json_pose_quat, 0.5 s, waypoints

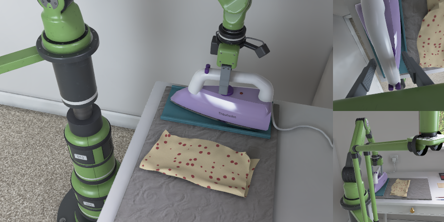R 313 308 123, 0 0 -100, 71 -70 -1, 67. Camera 890 -212 769, -61 36 -70, 51 86 0
{"arm": {"position": [0.313, 0.308, 0.123], "rotation": [0.003, -0.923, -0.386, 0.000], "gripper": 0.067}}

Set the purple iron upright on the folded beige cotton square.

{"arm": {"position": [0.314, 0.308, 0.123], "rotation": [0.005, -0.922, -0.388, 0.000], "gripper": 0.006}}
